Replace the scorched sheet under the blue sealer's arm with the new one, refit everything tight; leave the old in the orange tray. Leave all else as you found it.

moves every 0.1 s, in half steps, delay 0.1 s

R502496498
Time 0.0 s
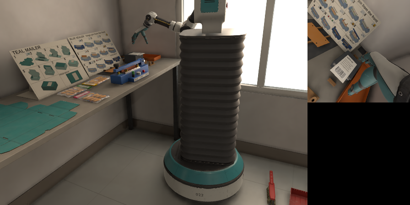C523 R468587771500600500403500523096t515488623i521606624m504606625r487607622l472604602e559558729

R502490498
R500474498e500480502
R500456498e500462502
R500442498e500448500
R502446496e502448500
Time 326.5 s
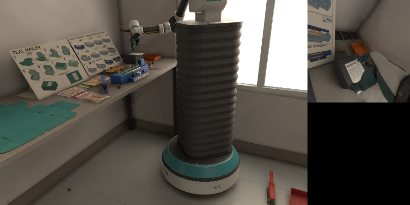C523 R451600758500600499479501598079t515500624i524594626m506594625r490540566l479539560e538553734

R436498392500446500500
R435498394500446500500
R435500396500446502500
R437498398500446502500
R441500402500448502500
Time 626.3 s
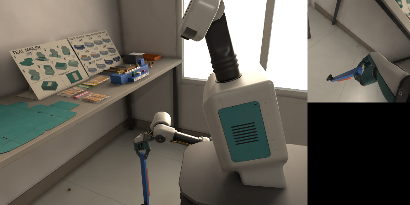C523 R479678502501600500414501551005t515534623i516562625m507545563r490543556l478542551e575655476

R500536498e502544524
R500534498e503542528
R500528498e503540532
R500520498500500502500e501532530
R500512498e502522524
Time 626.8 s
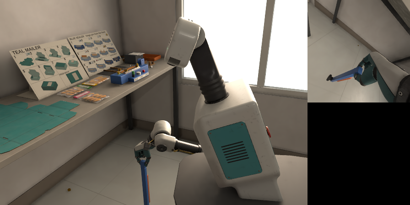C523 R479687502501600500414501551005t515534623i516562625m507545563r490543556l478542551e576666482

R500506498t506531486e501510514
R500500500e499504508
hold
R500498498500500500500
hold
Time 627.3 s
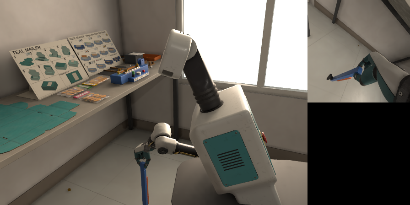C523 R479688502500600500414500551005t516533624i516562625m507545563r490543556l478542551e576667484

hold
hold
R502504498
R504520498e503514510
R504540498500500498500e504530520
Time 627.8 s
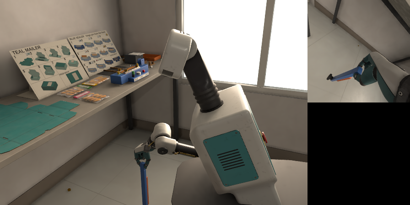C523 R479689502500600500414500551005t516533624i516562625m507545563r490543556l478542551e576668483

R502554498e506542527
R500550498e505540531
R500540498e504532541
R500522498500500502500e503520555
R496500498t503531486e500504542
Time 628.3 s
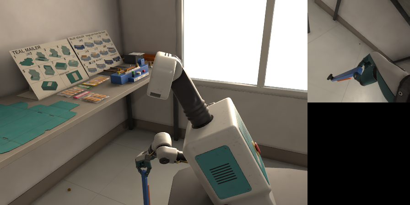C523 R479702502501600500414501551005t517533624i516562625m507545563r490543556l478542551e578677491

R498492498500500502500e500498520
hold
hold
hold
hold
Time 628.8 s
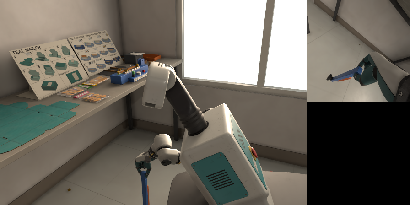C523 R479702502500600500414500551005t516533624i516562625m507545563r490543556l478542551e578677493

R495500506503500506500
R489502511509500515500
R487504515510500517500
R488506517510500519500
R488506517510500519500
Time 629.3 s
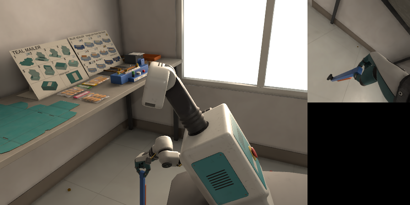C523 R476703505491599505414490551005t516533623i516562625m507545563r490543556l478542551e581676492

R486506517512500519500
R486504517512500519500
R486504517512500519500
R488506517510500519500
R486506517510500519500
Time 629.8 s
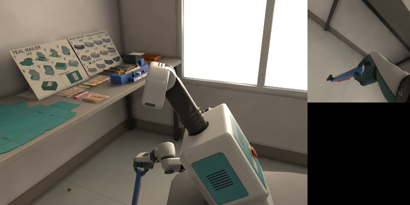C523 R472705510476596515418472549005t516533623i516562625m507545563r490543556l478542551e585675489

R488504517510500519500
R488504519512500519500
R488504519512500519500
R486506517512500519500
R486506517510500519500
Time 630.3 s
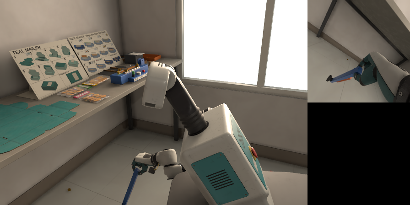C523 R469707515461589523423455545005t516533623i516562625m507545563r490543556l478542551e587674490

R486506517510500519500
R487504515510500517500
R491502509509500513500
R496500504503500508500
hold
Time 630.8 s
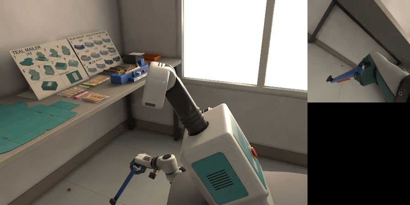C523 R465709519451582530430442541005t516533623i516562625m507545563r490543556l478542551e585673492

hold
R500494498502498502500t503531486i506468484
hold
R500494500502500502500
hold
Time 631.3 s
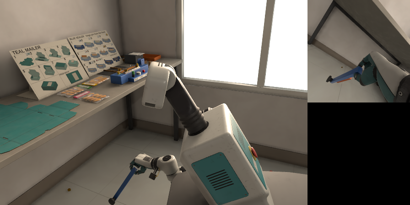C523 R465709519449581530430441541005t515534623i516562625m507545563r490543556l478542551e586672493

R500494498
hold
hold
hold
hold
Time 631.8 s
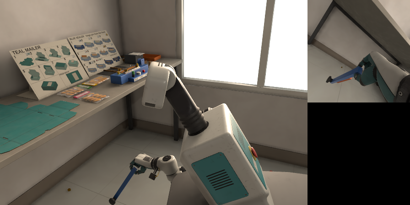C523 R465709519449581530430441541005t514534623i516562625m507545563r490543556l478542551e586673493

hold
hold
R500494500
hold
R502494500
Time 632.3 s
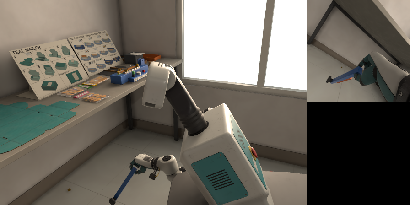C523 R465709519449581530430441541005t514534623i516562625m507545563r490543556l478542551e585672493

hold
hold
hold
B501498501
B502493504
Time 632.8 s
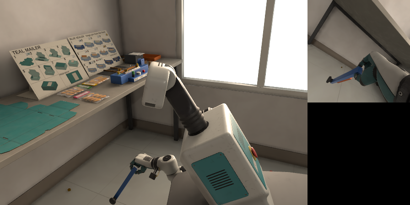C523 R465709520449581530430441541005t514534623i516562625m507545563r490543556l478542551e585672494

B504485509
B507476514
B510468518
B512462522
Rt506530486 B514456526
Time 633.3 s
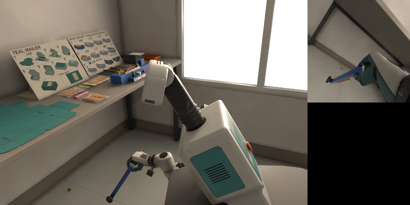C523 R458709527448581528428441538005t514534623i516562625m507545563r490543556l478542551e579672509

B515450530
R500494498 B517444533
B519440535
B520438537
B521436538
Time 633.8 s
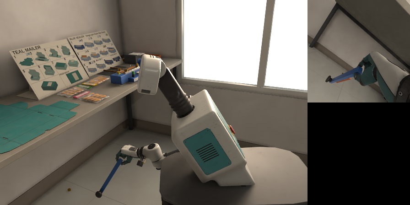C523 R442709542445581522425441530005t515534623i516562625m507545563r490543556l478542551e565672534

B522433539
B521434539
B521435539
B521436538
B519439536
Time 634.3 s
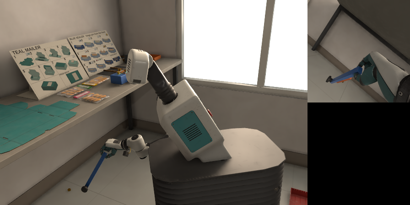C523 R415709560442581513421441517005t516534623i516562625m507545563r490543556l478542551e534672576

B518442534
B517446531
B515452528
B513459524
B510466520
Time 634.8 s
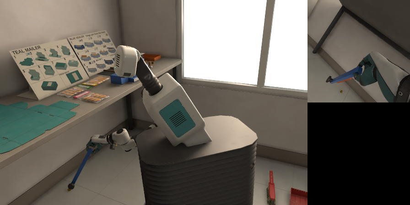C523 R393709571442581506419441507005t516534623i516562625m507545563r490543556l478542551e511672600

B508473516
B506481512
B503488507
hold
hold
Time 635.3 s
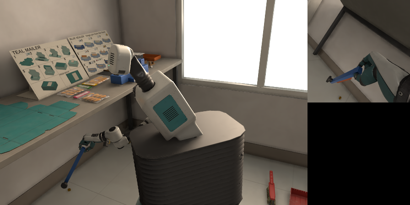C523 R384709574441581503419441503005t516534623i516562625m507545563r490543556l478542551e503672607

hold
hold
hold
hold
hold
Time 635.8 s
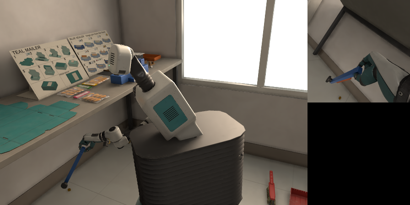C523 R384709574441581503419441503005t516534623i516562625m507545563r490543556l478542551e503672607

R495504506500504502500
R489514513500506502500
R484520519500508502500
R484518519500510502500
R484518519500510502500
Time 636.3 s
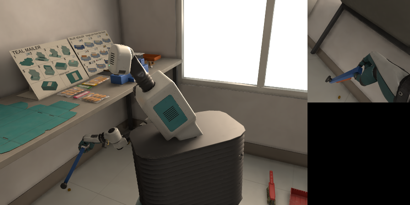C523 R382713577441581505420441507005t516534623i516562625m507545563r490543556l478542551e501675605

R486520519500510500500
R486520519500508500500
R486518517500508502500
R484518517502508502500
R484518519502510502500
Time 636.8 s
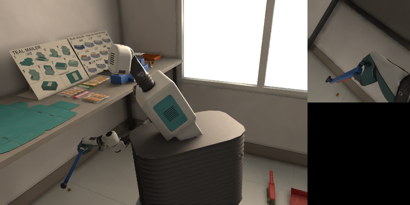C523 R378719582442581510420441513005t516534623i516562625m507545563r490543556l478542551e498678601

R484518519500510502500
R486518519500510502500
R484518519500508500500
R484518519500508500500
R484518517500508502500
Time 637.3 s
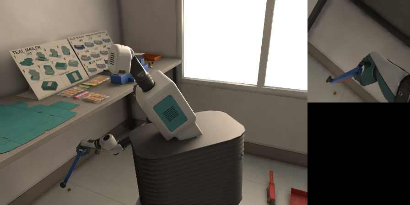C523 R373725587443581514421441519005t516534623i516562625m507545563r490543556l478542551e494681598

R486518519502510502500
R486516519502510502500
R484516519500510502500
R484518519500508502500
R484518519500508500500
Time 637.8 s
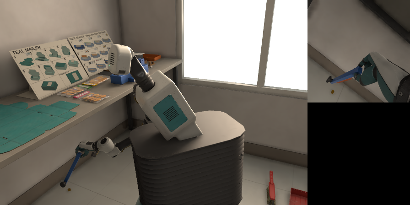C523 R369731592444581519424441526005t516534623i516562625m507545563r490543556l478542551e489684595

R486518517500508500500
R486518517500510502500
R484518519502510502500
R484518519502510502500
R484518519500508502500
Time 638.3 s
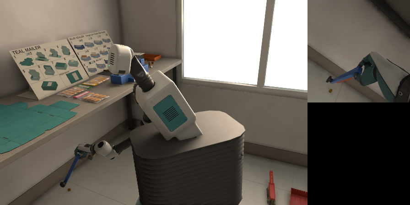C523 R365737597446581523426441532005t516534623i516562625m507545563r490543556l478542551e483686591

R484516519500508502500
R484516519500508500500
R484516519500510500500
R486518519500510502500
R486516517502510502500
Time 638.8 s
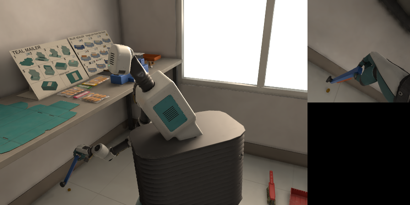C523 R361743602448581527428442537005t516534623i516562625m507545563r490543556l478542551e476687588

R487514515502508502500
R489510511500506502500
R495504508
hold
R500494500502500500500
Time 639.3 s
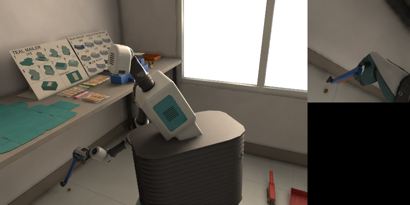C523 R358748605449581529430441541005t516534623i516562625m507545563r490543556l478542551e471687586

hold
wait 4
R502492500
hold
hold
R502492500
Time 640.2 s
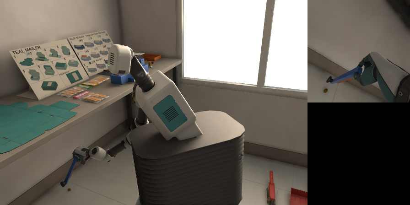C523 R358748606449581530430441541005t516534623i516562625m507545563r490543556l478542551e471687586

hold
Rt504529487
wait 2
R498504498
R496514498
R496522496
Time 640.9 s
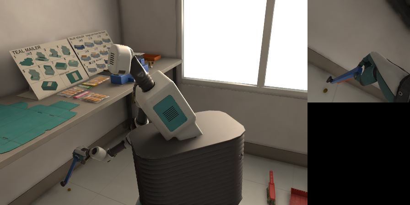C523 R358749606449581530430441541005t516534623i516562625m507545563r490543556l478542551e469687585

R496522496
R498518496
R502512496
R507508495
R509506495
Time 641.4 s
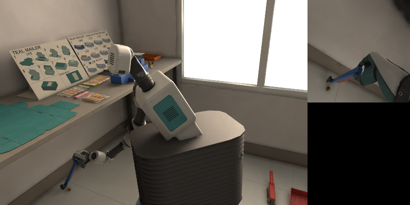C523 R357755605449581530430441541005t516534623i516562625m507545563r490543556l478542551e466687583

R511502493
R515498493
R517496492
R519494490
R519494488
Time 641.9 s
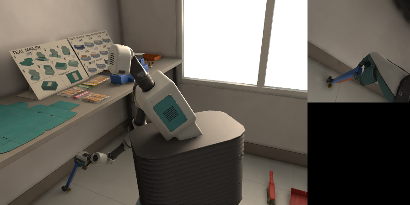C523 R360756603449581530430441541005t516534623i516562625m507545563r490543556l478542551e468688582

R519494490
R517492490
R517494490
R517494490
R517494490
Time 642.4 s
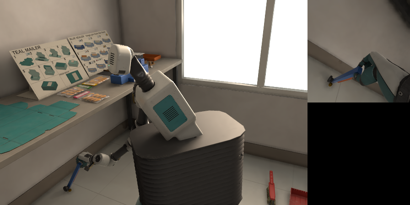C523 R364756601449581530430441541005t516533623i516562625m507545563r490543556l478542551e473689582

R519494488
R519496488
R519494490
R519496490
R517494490
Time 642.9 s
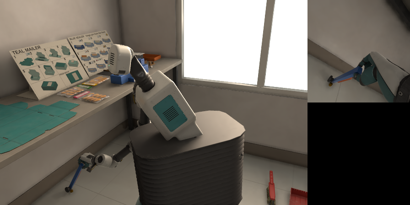C523 R369756598449581530430441541005t516533623i516562625m507545563r490543556l478542551e478690582

R517494490
R519494490
R519494490t503529487i506467483
R517494490
R517494490
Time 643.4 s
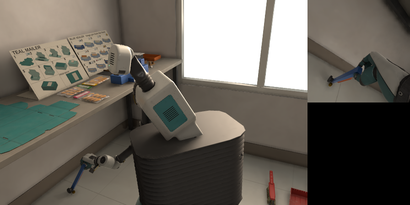C523 R373756596449581530430441541005t516533623i516562625m507545563r490543556l478542551e482690581

hold
hold
hold
hold
hold
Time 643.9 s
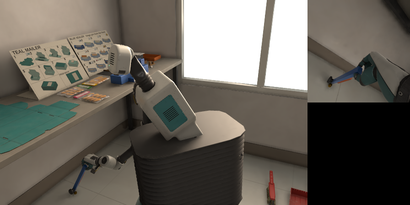C523 R375756595449581530430441541005t516533623i516562625m507545563r490543556l478542551e483690581

hold
R500494496
R499494494
R505496490
R513496489
R521494486
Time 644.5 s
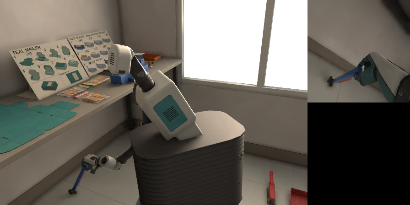C523 R375757593449581530430441541005t516533623i516562625m507545563r490543556l478542551e484690580

R526494484
R528494484
R528494484
R528496484
R526494482
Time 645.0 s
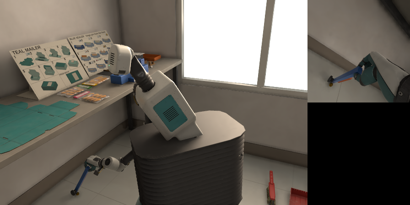C523 R382756589449581530430441541005t516533623i516562625m507545563r490543556l478542551e490690579

R528494482
R528494484
R525496486
R525496486
R526496484
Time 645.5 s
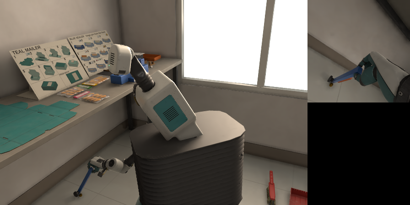C523 R388756586449581530430441541005t516533623i516562625m507545563r490543556l478542551e495690577

R528494484
R528494484
R528494484
R528496484
R526496484
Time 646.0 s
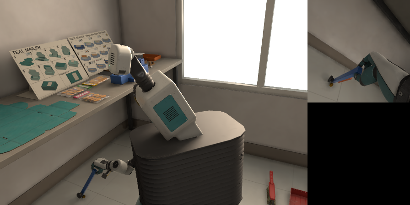C523 R395756582449581530430441541005t516533623i516562625m507545563r490543556l478542551e501690576

R526496484
R526496484
R528496484
R528496484
R526494484
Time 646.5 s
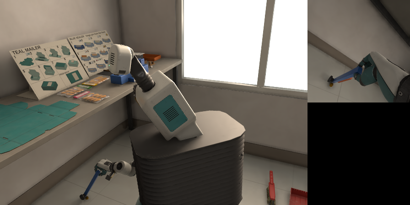C523 R401756578449581530430441541005t516533623i516562625m507545563r490543556l478542551e507689574

R521494486
hold
hold
R500494498
hold
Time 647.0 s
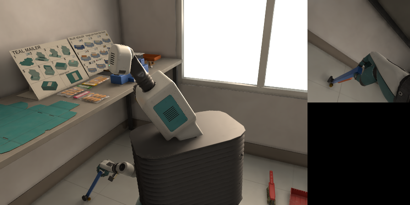C523 R404756576449581530430441541005t516533623i516562625m507545563r490543556l478542551e509689572

hold
hold
R502496500
hold
hold
R500496500
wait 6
R496494502
R491492505
R489488507
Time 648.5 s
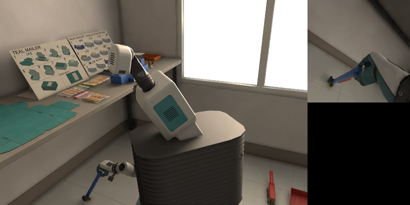C523 R403756577449581530430441541005t515533623i516562625m507545563r490543556l478542551e508689573

R489484507
R491482505
R493482505
R498486502
hold
